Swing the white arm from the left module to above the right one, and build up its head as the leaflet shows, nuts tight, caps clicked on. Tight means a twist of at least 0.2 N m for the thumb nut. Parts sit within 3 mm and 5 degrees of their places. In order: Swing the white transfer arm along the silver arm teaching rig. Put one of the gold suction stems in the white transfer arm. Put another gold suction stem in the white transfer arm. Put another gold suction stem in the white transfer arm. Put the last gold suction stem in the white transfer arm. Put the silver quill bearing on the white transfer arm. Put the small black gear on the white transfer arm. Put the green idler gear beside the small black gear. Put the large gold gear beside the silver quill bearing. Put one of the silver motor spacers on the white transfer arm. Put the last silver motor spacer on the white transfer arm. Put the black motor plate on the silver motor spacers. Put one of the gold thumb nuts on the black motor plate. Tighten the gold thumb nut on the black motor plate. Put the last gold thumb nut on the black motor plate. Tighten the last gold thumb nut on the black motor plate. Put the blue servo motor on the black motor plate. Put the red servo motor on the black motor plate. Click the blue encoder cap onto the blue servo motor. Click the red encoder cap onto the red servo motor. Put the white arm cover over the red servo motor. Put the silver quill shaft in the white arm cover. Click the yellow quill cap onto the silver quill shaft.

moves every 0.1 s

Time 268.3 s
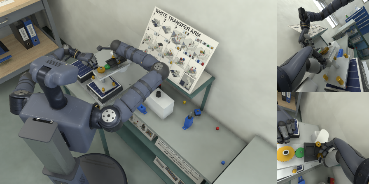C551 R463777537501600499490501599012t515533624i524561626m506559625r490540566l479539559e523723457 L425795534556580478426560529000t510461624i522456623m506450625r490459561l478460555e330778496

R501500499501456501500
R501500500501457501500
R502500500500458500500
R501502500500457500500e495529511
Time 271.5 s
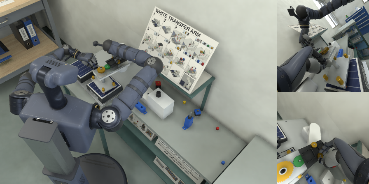C551 R463777537500600498529501596015t515532624i524561625m506564627r490540566l479539559e516719462 L425795534556580478426560529000t510461624i522456623m506450625r490459561l478460555e330779496

R502499499501446501500m500497498e531506474
R501499499501452501500
R501499500501456501500
R501499500501458501500
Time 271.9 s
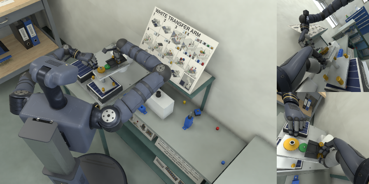C551 R463777537501600499461501592014t515533624i524561625m506561626r490540566l479539559e525723455 L425795534556580478426560529000t510461624i522456623m506450625r490459561l478460555e330778496

R501499500501459501500
R501501500501458501500e500533507
R500505500501455500500e491548516 Le500501499
R500508500501457500500e483551521 Le500501499
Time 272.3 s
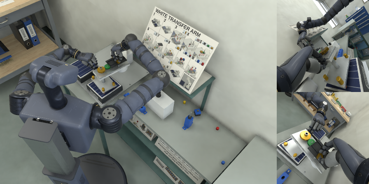C551 R463778537500600500414500551013t515533624i524561625m506560625r490540566l479539559e525738458 L425795534556580478426560529000t510461624i522456623m506450625r490459561l478460555e330779496

R501507499500487500500e493530507
R501506498499524500500
R502505498500543499500
R502505498500546499500m500502502
